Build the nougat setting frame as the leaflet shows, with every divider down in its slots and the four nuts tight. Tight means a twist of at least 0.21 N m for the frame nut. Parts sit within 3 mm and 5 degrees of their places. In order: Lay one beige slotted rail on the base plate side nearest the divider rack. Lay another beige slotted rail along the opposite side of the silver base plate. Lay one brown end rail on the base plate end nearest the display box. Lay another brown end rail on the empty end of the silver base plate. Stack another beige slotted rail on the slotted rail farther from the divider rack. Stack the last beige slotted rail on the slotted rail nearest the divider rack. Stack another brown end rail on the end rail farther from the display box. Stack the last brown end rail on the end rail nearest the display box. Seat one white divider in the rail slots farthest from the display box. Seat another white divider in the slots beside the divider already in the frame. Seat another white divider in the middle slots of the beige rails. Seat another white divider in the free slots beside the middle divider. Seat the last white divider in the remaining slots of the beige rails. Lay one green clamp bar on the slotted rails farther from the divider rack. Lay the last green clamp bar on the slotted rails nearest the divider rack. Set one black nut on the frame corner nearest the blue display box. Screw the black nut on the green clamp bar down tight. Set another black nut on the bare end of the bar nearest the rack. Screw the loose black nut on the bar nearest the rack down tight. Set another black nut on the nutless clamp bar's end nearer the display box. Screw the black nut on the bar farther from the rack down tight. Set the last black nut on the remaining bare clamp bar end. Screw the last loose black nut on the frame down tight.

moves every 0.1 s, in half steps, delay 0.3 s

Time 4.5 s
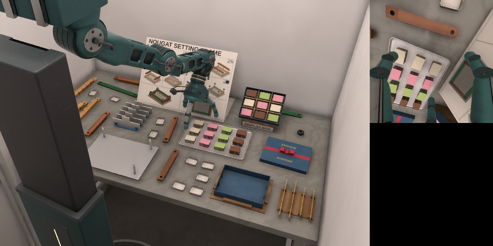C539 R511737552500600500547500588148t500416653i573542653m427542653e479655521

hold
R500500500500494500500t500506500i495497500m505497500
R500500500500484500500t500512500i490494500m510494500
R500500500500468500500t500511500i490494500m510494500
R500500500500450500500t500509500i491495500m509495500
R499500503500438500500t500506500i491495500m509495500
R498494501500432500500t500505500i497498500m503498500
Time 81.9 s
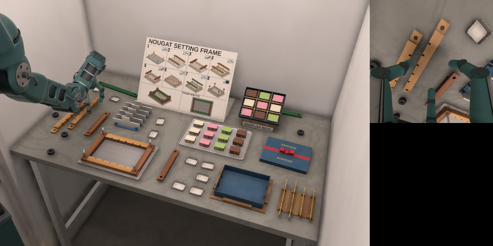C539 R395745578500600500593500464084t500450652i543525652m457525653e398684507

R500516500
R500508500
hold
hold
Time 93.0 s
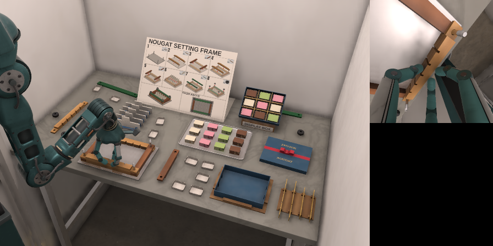C539 R431742490490597478468475408032t500469653i519511651m482510651e385709448

R499490498
R499478498498500501500
R498474501
R496476505
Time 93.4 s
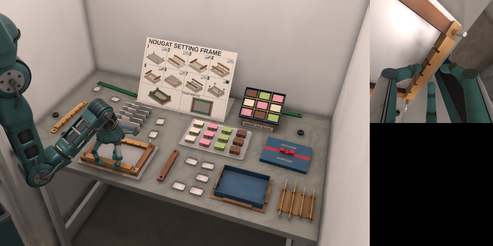C539 R431742490490597478468475408047t500468653i527516652m473515652e385709448

R485480520501498502500
R473484538501494502500
R462488555504484502500
R457492565508474504500
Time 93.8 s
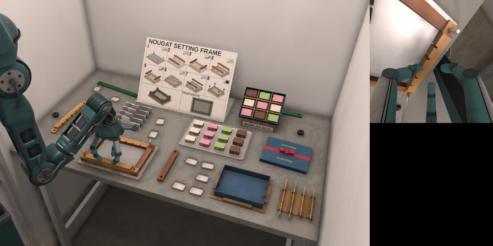C539 R429737491489597477469475408047t500468653i528516652m473516652e388709450

R448498574511462505500
R442500582512452507500
R439500585514446507500
R440500586514446507500
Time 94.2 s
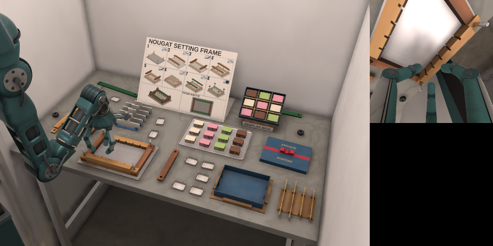C539 R420735505491598480488479403047t500468653i528516652m473516652e390709454

R440500586514446507500
R438500587513444505500
R440500589514444503500
R440500589514446503500
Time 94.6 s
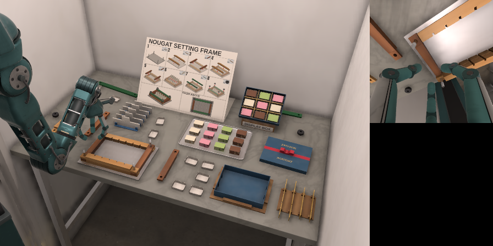C539 R407735524494599486528488405047t500468653i528516652m473516652e392708462

R438498587512444504500
R438496587511444502500
R442496582512448499500
R448498574510454500500
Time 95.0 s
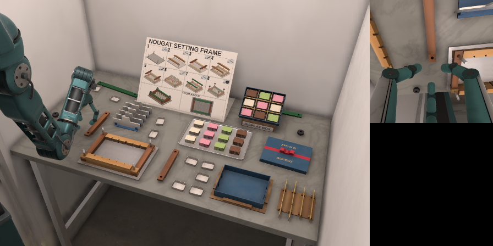C539 R394735543497600492564496424047t500468653i528516652m473516652e393704475

R455500562508462502500
R460502556507470500500
R464506551504480499500
R466512550503488501500
